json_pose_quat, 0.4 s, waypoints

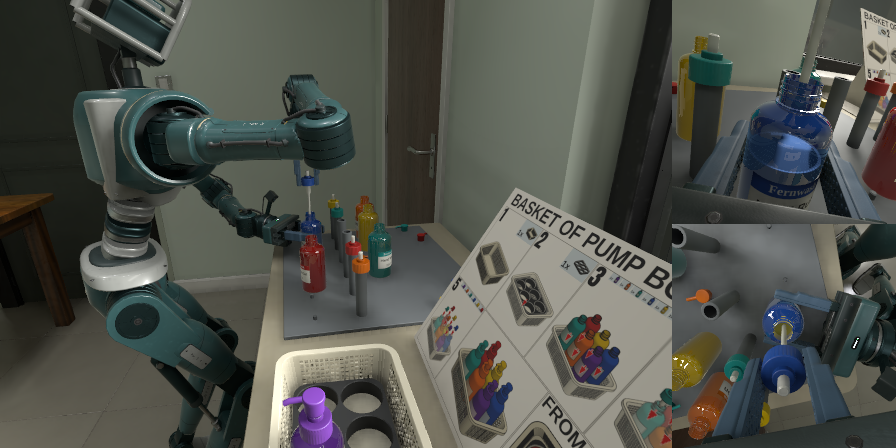R 335 -219 1031, 0 0 -100, -86 52 0, 31. L 339 -227 895, 51 -86 0, -86 -51 0, 53. Base. Camera -114 -1010 1241, 52 78 -34, 82 -57 -4
{"right": {"position": [0.335, -0.219, 1.031], "rotation": [0.002, 0.491, -0.871, -0.001], "gripper": 0.031}, "left": {"position": [0.339, -0.227, 0.895], "rotation": [0.348, 0.615, -0.350, 0.615], "gripper": 0.053}, "base": [0.000, 0.000, 0.000]}

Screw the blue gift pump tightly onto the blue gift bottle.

{"right": {"position": [0.335, -0.221, 0.978], "gripper": 0.025}, "left": {"rotation": [0.349, 0.614, -0.349, 0.616], "gripper": 0.043}}
